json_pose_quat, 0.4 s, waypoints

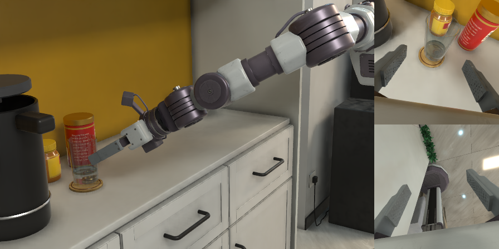R 541 -209 247, 0 0 -100, 0 -100 0, 104. L 479 720 96, 84 17 -51, 19 -98 -1, 104. Camera -302 1515 484, 55 -78 -29, -82 -57 -3
{"right": {"position": [0.541, -0.209, 0.247], "rotation": [0.001, 1.000, 0.000, -0.001], "gripper": 0.104}, "left": {"position": [0.479, 0.720, 0.096], "rotation": [0.051, -0.866, -0.083, -0.490], "gripper": 0.104}}

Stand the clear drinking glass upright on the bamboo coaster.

{"right": {"position": [0.541, -0.208, 0.246], "rotation": [0.000, 1.000, 0.000, 0.000]}, "left": {"position": [0.429, 0.710, 0.126], "rotation": [0.044, -0.886, -0.085, -0.454]}}
